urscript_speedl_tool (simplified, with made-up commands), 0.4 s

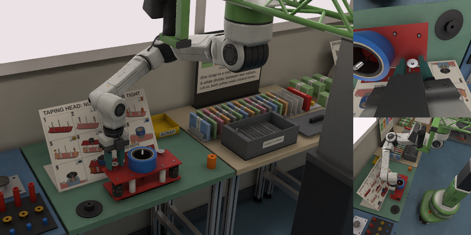R -190 827 1242, 0 100 0, -78 -1 -62, 36. Base. Camera 931, 2 46 89, 100 -4 0

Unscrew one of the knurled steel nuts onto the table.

speedl(in_tool([0.000, 0.000, -0.002, 0.00, 0.00, 0.57]), a=5)
rq_move(255)
set_base([0.000, 0.000, 0.000])
